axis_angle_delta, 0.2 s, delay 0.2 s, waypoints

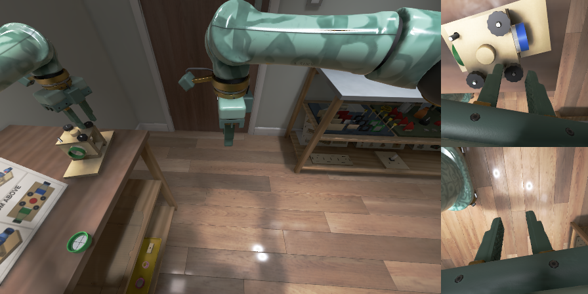R 513 2 934, 1 0 -100, 99 11 1, 31. L 608 451 885, -1 -1 -100, 96 -27 -1, 31. Base. Head 3 48. Camera 214 4 1221, 67 3 -74, 5 -100 0

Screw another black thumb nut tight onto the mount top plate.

right position: 0.0 0.0 0.0; rotation: 0.09 -0.51 0.86 0.4
left position: 0.0 0.1 0.0; rotation: 0.00 -0.01 1.00 53.8
base: 0.0 0.0 0.0
